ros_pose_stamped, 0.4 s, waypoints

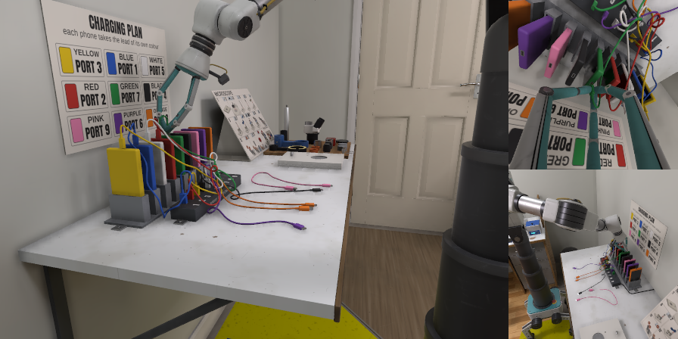R 680 -171 184, 40 22 -89, -8 98 21, 0, tips 0 -10 195, 3 3 200, -3 3 200. Base. Camera 214 562 286, 30 -92 -25, -95 -30 -2
pose: {position: {x: 0.6805, y: -0.1711, z: 0.1845}, orientation: {x: -0.018, y: 0.972, z: 0.109, w: 0.206}}
gripper: {position: 0.0000}
thumb: {thumb_x: 0.0000, thumb_y: -0.0095, thumb_z: 0.1954}
index: {index_x: 0.0032, index_y: 0.0028, index_z: 0.1998}
middle: {middle_x: -0.0028, middle_y: 0.0027, middle_z: 0.2000}
base: {forward: 0.0000, left: 0.0000, turn_left: 0.000}

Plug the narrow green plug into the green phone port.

pose: {position: {x: 0.6801, y: -0.1715, z: 0.1844}, orientation: {x: -0.018, y: 0.972, z: 0.109, w: 0.206}}
gripper: {position: 0.0724}
thumb: {thumb_x: 0.0000, thumb_y: 0.0225, thumb_z: 0.1805}
index: {index_x: -0.0441, index_y: -0.0257, index_z: 0.1650}
middle: {middle_x: 0.0462, middle_y: -0.0265, middle_z: 0.1638}
